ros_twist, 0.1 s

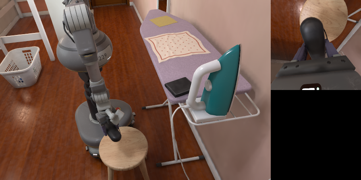R 402 -259 635, 14 -5 -99, 34 94 0, 59. Camera 916 -675 1449, -47 59 -65, 81 59 -5

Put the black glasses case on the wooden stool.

twist: {linear: {x: -0.008, y: -0.008, z: -0.213}, angular: {x: -0.01, y: 0.00, z: -0.31}}
gripper: {position: 0.050}
